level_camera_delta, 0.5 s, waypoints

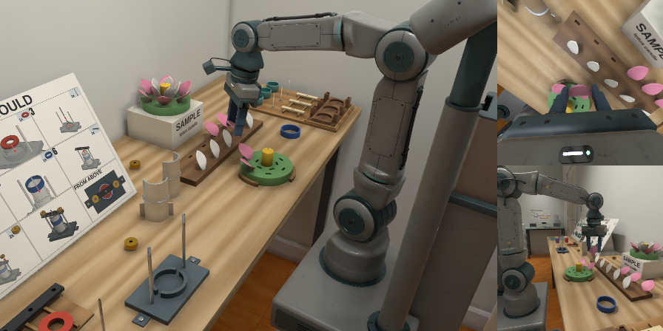R 0 529 1043, -12 99 -5, -35 0 94, 44. Camera 649, 3 52 85, 100 -6 0

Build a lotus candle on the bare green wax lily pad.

R547500460499431502496
